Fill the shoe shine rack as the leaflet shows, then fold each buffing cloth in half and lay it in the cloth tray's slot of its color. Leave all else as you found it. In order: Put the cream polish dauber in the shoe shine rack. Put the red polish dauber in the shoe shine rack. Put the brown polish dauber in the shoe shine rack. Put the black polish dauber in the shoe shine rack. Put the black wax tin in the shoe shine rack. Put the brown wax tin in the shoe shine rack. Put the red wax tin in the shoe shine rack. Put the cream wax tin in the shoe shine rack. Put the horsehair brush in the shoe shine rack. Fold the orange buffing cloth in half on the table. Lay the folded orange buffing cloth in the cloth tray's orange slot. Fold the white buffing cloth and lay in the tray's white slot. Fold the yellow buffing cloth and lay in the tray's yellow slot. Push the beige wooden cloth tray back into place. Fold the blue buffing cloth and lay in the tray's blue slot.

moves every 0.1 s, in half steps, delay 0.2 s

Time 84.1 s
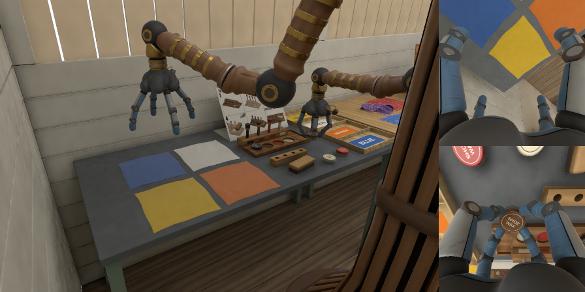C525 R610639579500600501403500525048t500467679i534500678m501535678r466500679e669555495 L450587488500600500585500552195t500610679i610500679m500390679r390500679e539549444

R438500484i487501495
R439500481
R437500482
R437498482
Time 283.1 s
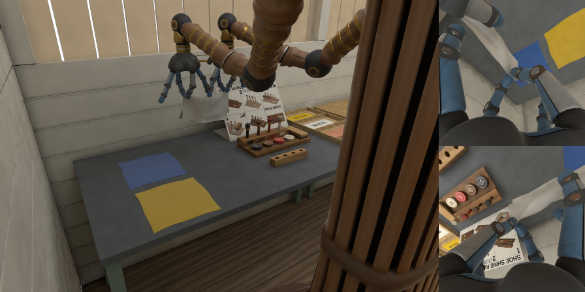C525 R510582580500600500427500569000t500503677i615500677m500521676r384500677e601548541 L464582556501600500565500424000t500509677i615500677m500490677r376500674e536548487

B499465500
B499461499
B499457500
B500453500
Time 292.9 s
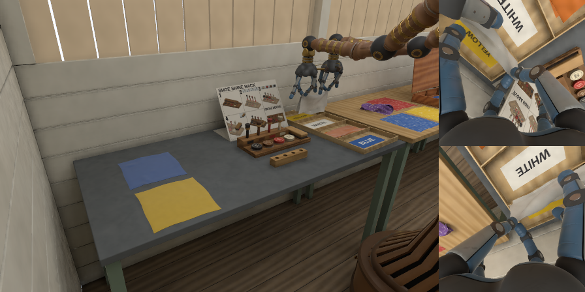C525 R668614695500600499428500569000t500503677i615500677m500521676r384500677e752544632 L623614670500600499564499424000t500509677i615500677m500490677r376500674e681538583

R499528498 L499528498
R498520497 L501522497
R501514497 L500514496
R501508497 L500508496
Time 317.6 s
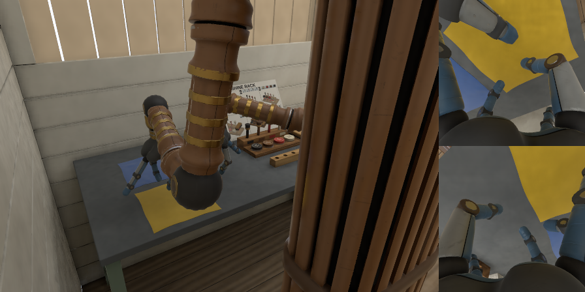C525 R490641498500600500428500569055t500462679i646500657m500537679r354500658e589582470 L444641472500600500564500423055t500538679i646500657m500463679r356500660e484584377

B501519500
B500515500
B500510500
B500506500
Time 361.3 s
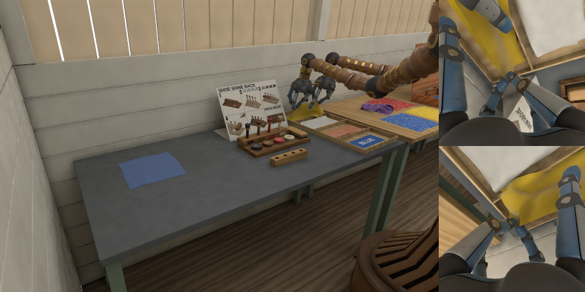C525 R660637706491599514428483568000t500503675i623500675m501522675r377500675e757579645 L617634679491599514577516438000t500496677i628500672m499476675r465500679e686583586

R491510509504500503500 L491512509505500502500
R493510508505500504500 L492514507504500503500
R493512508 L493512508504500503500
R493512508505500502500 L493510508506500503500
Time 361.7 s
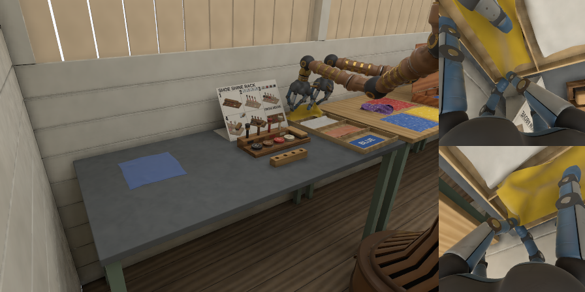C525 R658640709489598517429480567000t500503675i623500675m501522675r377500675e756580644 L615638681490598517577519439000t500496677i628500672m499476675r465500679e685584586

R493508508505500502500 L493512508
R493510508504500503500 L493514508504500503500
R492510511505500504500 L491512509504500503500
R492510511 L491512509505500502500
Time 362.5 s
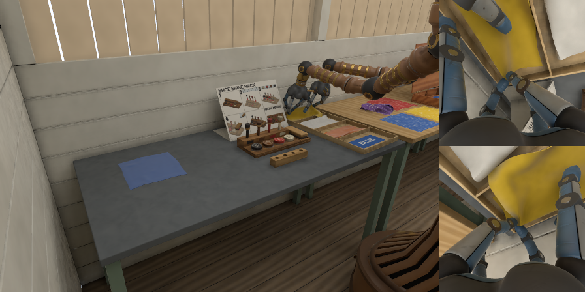C525 R655646715486596523429474566000t500503675i623500675m501522675r377500675e753580643 L611644688486596523576525440000t500496677i628500672m499476675r465500679e682584586

R494510510505500504500 L491512509505500502500
R494510510 L491510509504500503500
R491508509504500503500 L492510511504500503500
R491506509505500502500 L491510509505500502500
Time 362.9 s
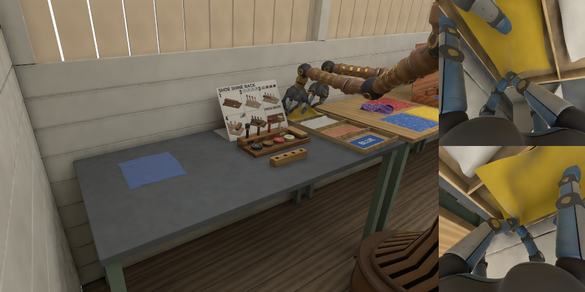C525 R653649718484595525430471565000t500503675i623500675m501522675r377500675e752580643 L610648690485595526576528441000t500496677i628500672m499476675r465500679e680584586

R491508509505500502500 L491510509505500502500
R492506507504500503500 L492508507504500503500
R494504506504500503500 L494504506504500503500
R497502504 L497504502
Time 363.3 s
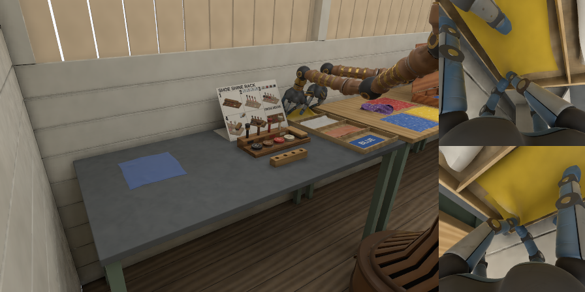C525 R651650721483595528430469564000t500503675i623500675m501522675r377500675e750579642 L608650693483595528575531442000t500496677i628500672m499476675r465500679e678584586

R498500501 L498502501
hold
hold
hold
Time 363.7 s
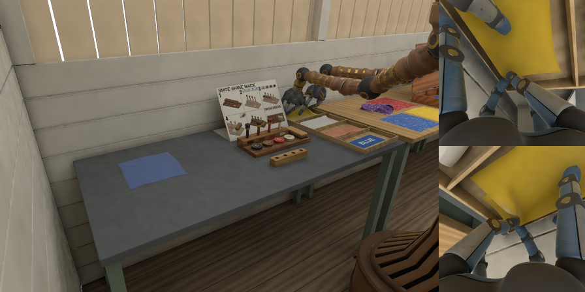C525 R650651722482594529431467564000t500503675i623500675m501522675r377500675e749579642 L607651694483594529575532442000t500496677i628500672m499476675r465500679e677584586

hold
R501494497 L501494497
R499488498 L501488497
R500480500e493486508 L499480498
R498476501 L499474498e498486513
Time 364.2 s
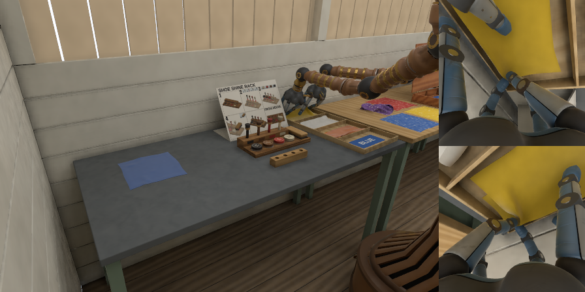C525 R650650722482594529431467564000t500503675i623500675m501522675r377500675e749578642 L607650694483594529575532442000t500496677i628500672m499476675r465500679e678584586

R499470503 L499468498
R498464501 L501466497
R499464503 L499466498
R496466505 L497466499
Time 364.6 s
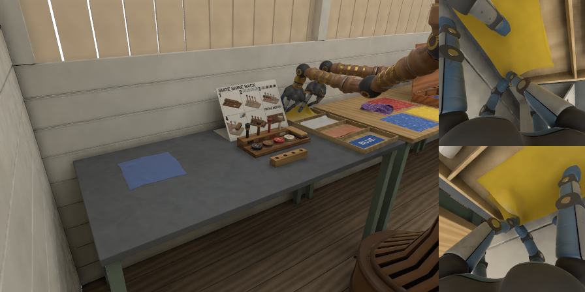C525 R650643723482594529430467564000t500503675i623500675m501522675r377500675e750576644 L607643694483594529575532442000t500496677i628500672m499476675r465500679e679582587

R496466505 L498466501
R496466505 L499468503
R496466505 L497468504
R494466506 L494468506
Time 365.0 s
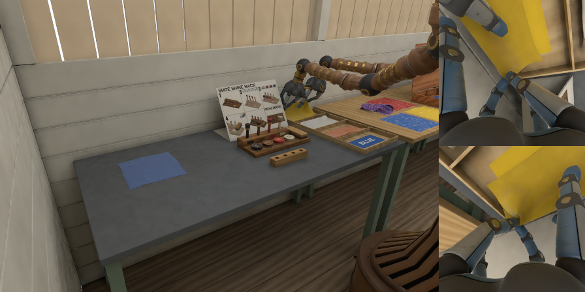C525 R649637725482594529431467564000t500503675i623500675m501522675r377500675e748573646 L607637695483594529575532442000t500496677i628500672m499476675r465500679e679580589

R493466508 L493468508
R493468508 L492470507
R493470508 L492470507
R492470511 L493470508
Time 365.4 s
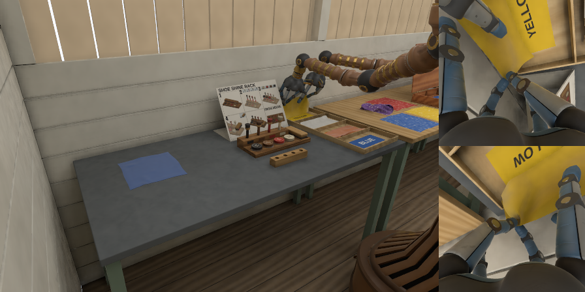C525 R647631727482594529430467564000t500503675i623500675m501522675r377500675e746568647 L605631698483594529575532442000t500496677i628500672m499476675r465500679e677576591

R493472508 L497474506
R496480505 L497480504
R497484502 L498484501
R498490501 L497490499
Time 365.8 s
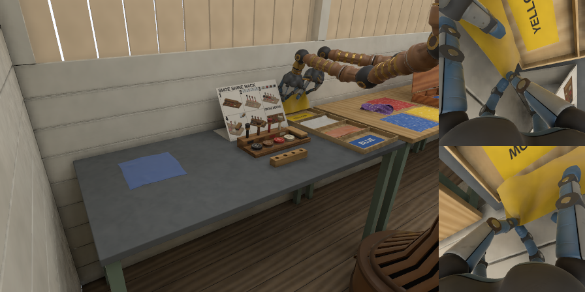C525 R646625730482594529430467564000t500503675i623500675m501522675r377500675e743564647 L604625700483594529575532442000t500496677i628500672m499476675r465500679e676572593

R499494498
hold
hold
hold
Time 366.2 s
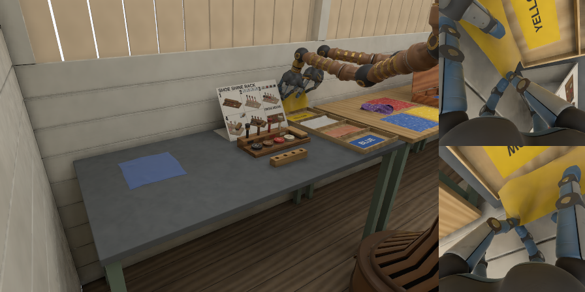C525 R645624730482594529430467564000t500503675i623500675m501522675r377500675e742563647 L604624700483594529575532442000t500496677i628500672m499476675r465500679e675571593

hold
hold
L501498497
hold
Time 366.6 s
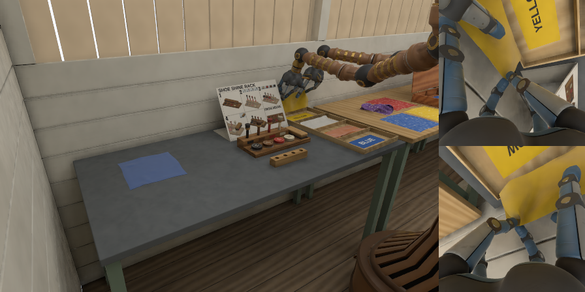C525 R645624730482594529430467564000t500503675i623500675m501522675r377500675e742563647 L604624700483594529575532442000t500496677i628500672m499476675r465500679e675571593

hold
hold
hold
hold
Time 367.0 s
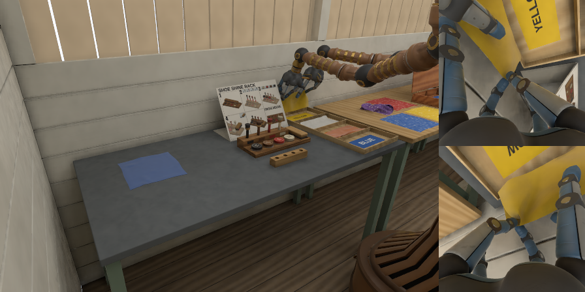C525 R645624730482594529430467564000t500503675i623500675m501522675r377500675e742563647 L604624700483594529575532442000t500496677i628500672m499476675r465500679e675571593

hold
hold
hold
hold
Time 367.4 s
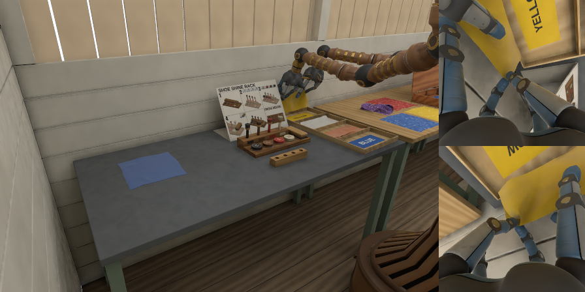C525 R645624730482594529431467564000t500503675i623500675m501522675r377500675e742563647 L604624700483594529575532442000t500496677i628500672m499476675r465500679e675571593

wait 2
R501500497 L500500496
R501504497 L502504495
R502508495 L502508495
R503512494 L502510495
R505514493 L501512493
R506514490 L502512492
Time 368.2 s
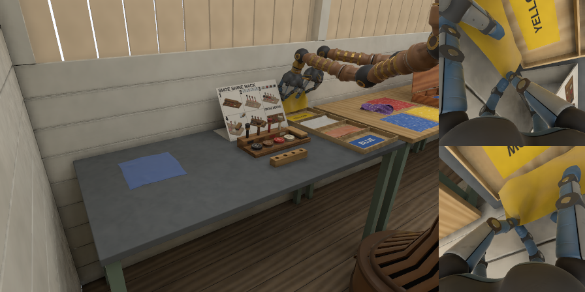C525 R645626730482594529430467564000t500503675i623500675m501522675r377500675e742564647 L604626700483594529575532442000t500496677i628500672m499476675r465500679e675572593

R507508484e502500499 L506508490500500500500
R510502481497500499500e504500503 L508504486497500499500
R512498480496500497500e500502500 L510500481496500497500
R513500479496500497500e497502499 L509500479496500497500
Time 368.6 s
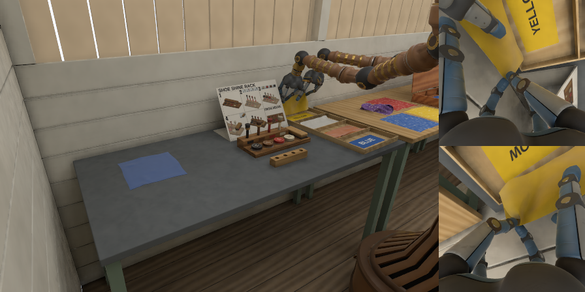C525 R647629728482594528430468564000t500503675i623500675m501522675r377500675e745566647 L605629698483594528575531442000t500496677i628500672m499476675r465500679e676574592

R512500480496500497500 L508498482496500497500
R512502480495500498500 L509502483496500497500
R510502481495500498500 L509504483495500498500
R511502482495500496500 L509504483494500497500
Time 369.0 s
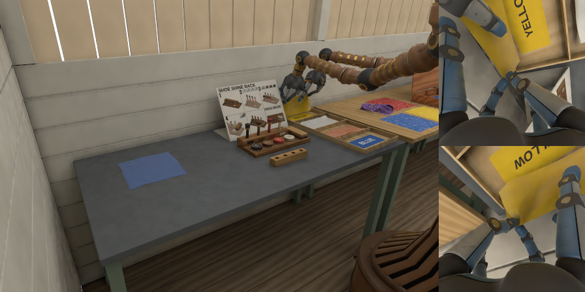C525 R649630724484595526430470565000t500503675i623500675m501522675r377500675e748568647 L607629695485595526576528441000t500496677i628500672m499476675r465500679e678576591

R512504480495500496500 L509504483
R510504481496500497500 L507504484496500497500
R511504482496500497500 L506504485496500497500
R508502486 L505504488496500497500
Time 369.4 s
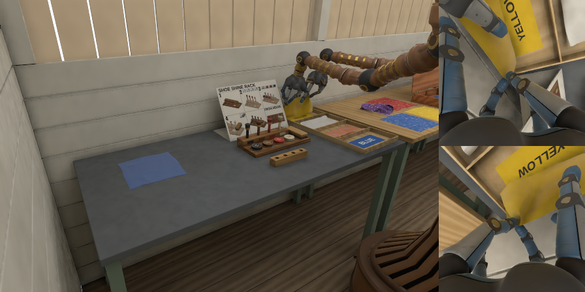C525 R651631720486596523430474566000t500503675i623500675m501522675r377500675e749570647 L609631692486596523576525440000t500496677i628500672m499476675r465500679e679577590

R506502490497500499500 L504504491
R503500494 L502500492
R502498495499500498500
hold
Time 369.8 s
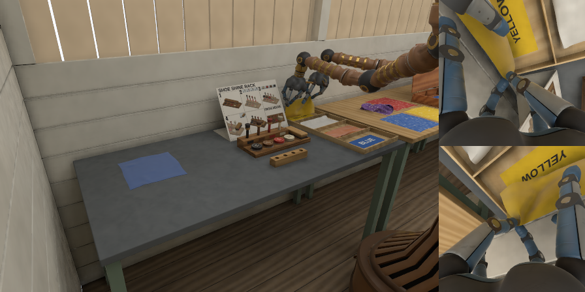C525 R653632718487597521429476567000t500503675i623500675m501522675r377500675e750571647 L610632690488597521576523439000t500496677i628500672m499476675r465500679e679577590

hold
hold
hold
hold
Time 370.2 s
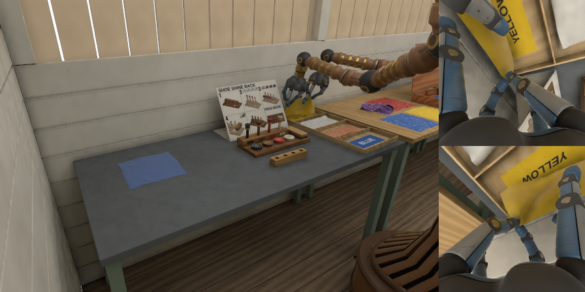C525 R653632718487597520429477567000t500503675i623500675m501522675r377500675e750571647 L610632690488597521576523439000t500496677i628500672m499476675r465500679e679577590

hold
R499494498503500501500 L499496498
R498492501504502503500 L498492501503500501500
R497490504506502506500 L495488503504500503500e498490505
R495486507508502507500 L494488506506500503500
R494484510511502508500 L496484509507500505500
R493484513512504509500 L493482508507500505500
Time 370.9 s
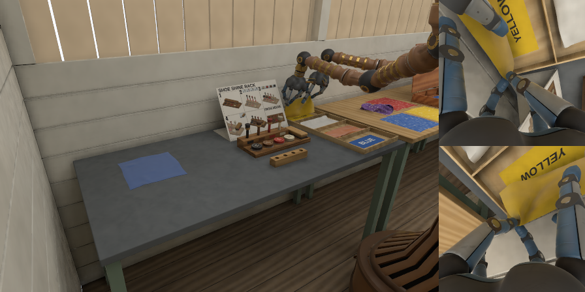C525 R652630720484596525431471566000t500503675i623500675m501522675r377500675e752572647 L609630691486596524576526440000t500496677i628500672m499476675r465500679e680577591

R491488512512504509500 L491484509510500506500
R489488513512502509500 L491486512510500506500
R487490514512502509500 L491488512507498505500
R488490516512504509500 L489488513507498505500
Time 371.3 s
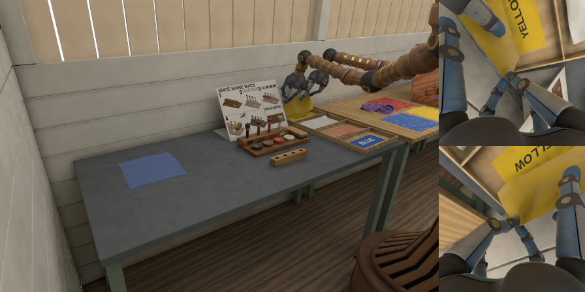C525 R650627724479592533435461565000t500503675i623500675m501522675r377500675e754575647 L607627695482594530575532442000t500496677i628500672m499476675r465500679e682578590

R488494516512504509500 L489490513509500504500
R488494516514504508500 L489490513510500506500
R486496517514504508500e497500499 L489492513510500506500
R486496517512504509500e497498499 L489496513510500506500
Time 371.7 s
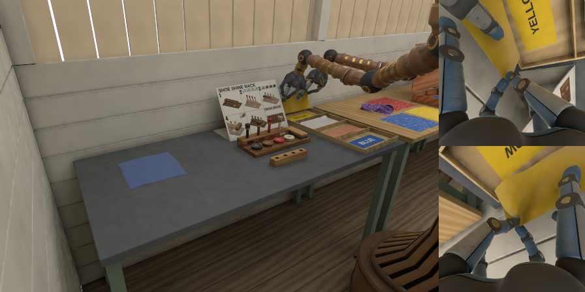C525 R647626728474587542439451563000t500503675i623500675m501522675r377500675e755577646 L605625698479591535574538445000t500496677i628500672m499476675r465500679e681578590

R487494518512502509500 L487496514507500505500
R488494516512502509500 L490494515507500505500
R491494512 L491492512506500503500
R491492509504500503500 L493494508
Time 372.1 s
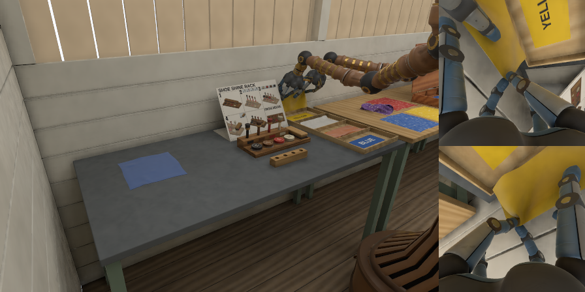C525 R643625733469581550444442560000t500503675i623500675m501522675r377500675e756577646 L602624703475588540572544447000t500496677i628500672m499476675r465500679e680578590

R495492507 L494494506
R499496503 L497498502
R500498500
hold
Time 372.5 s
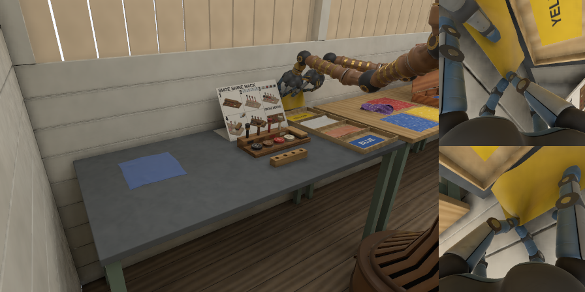C525 R642624735469580551445441559000t500503675i623500675m501522675r377500675e755576646 L601624705475588541572545447000t500496677i628500672m499476675r465500679e679577591

hold
hold
hold
hold
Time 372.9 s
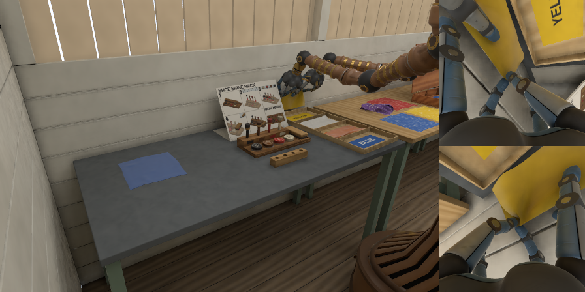C525 R642624735468580551445441559000t500503675i623500675m501522675r377500675e755576646 L601623705475588541572545447000t500496677i628500672m499476675r465500679e679577591

hold
hold
hold
hold
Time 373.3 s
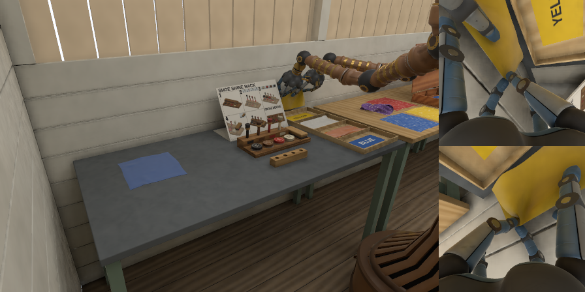C525 R642624735468580551445441559000t500503675i623500675m501522675r377500675e755576646 L601624705475588541572545447000t500496677i628500672m499476675r465500679e679577591

hold
hold
hold
hold
